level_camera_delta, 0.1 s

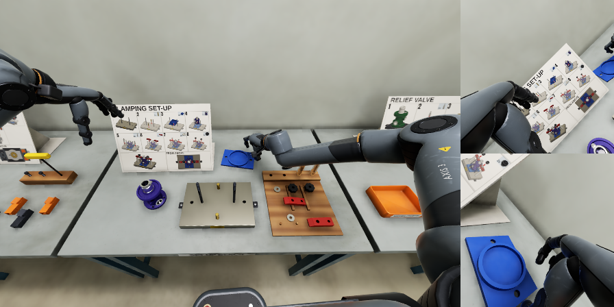R 103 574 548, -5 99 15, -38 -16 91, 37, tips 17 8 119, 27 79 111, 6 44 75, -13 40 67. L -347 285 371, 0 100 0, -16 0 -99, 96, tips 17 13 122, 29 -106 123, 6 -107 125, -18 -107 121. Base. Head -4 47. Camera 631, 0 73 68, 100 0 0

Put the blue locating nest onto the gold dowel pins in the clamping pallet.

R499501501499467501492t500506496i500497498m500500499r500500499 L500500500t500500500i500500500m500500500 B500500500 E500500
